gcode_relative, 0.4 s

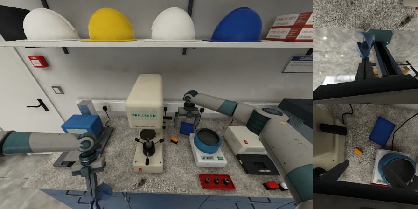R 708 -192 1077, 0 0 -100, 0 -100 0, 128. L 308 312 1022, -49 -9 -87, 18 -98 0, 3. Camera 145 4 1658, 82 2 -56, 3 -100 0

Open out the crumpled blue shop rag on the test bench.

T1 G91 G1 X0.0 Y0.1 Z0.0
T2 G91 G1 X-12.3 Y-0.6 Z-69.3 A0.0 B0.0 C0.0 S1.5
